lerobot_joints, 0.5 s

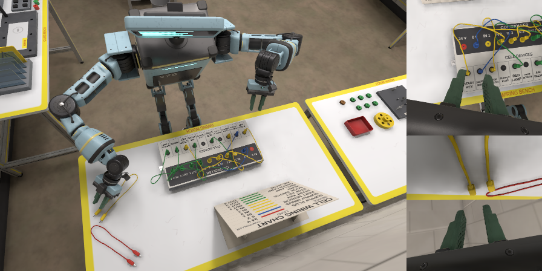R joints 118 56 -110 91 -145 77 106, 628 -498 62, 47 -63 -62, 80 60 0, 28. L joints 137 65 -80 122 -85 88 -140, 474 266 281, 40 -15 -90, -35 -94 0, 28. Torso joints 380. Base. Camera 912 -181 1056, -42 20 -88, 31 95 7
{"right_j1.pos": 118.4, "right_j2.pos": 55.9, "right_j3.pos": -109.9, "right_j4.pos": 91.5, "right_j5.pos": -144.7, "right_j6.pos": 76.6, "right_j7.pos": 105.7, "right_grip.pos": 25, "left_j1.pos": 137.0, "left_j2.pos": 64.5, "left_j3.pos": -80.3, "left_j4.pos": 122.5, "left_j5.pos": -85.2, "left_j6.pos": 87.9, "left_j7.pos": -140.5, "left_grip.pos": 25, "t1.pos": 379.6, "forward.pos": 0.0, "left.pos": 0.0, "turn_left.pos": 0.0}

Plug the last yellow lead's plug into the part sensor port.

{"right_j1.pos": 116.6, "right_j2.pos": 55.1, "right_j3.pos": -110.0, "right_j4.pos": 90.5, "right_j5.pos": -145.9, "right_j6.pos": 75.7, "right_j7.pos": 107.2, "right_grip.pos": 25, "left_j1.pos": 137.1, "left_j2.pos": 64.5, "left_j3.pos": -80.2, "left_j4.pos": 122.4, "left_j5.pos": -85.1, "left_j6.pos": 87.9, "left_j7.pos": -140.5, "left_grip.pos": 25, "t1.pos": 379.6, "forward.pos": 0.0, "left.pos": 0.0, "turn_left.pos": 0.0}
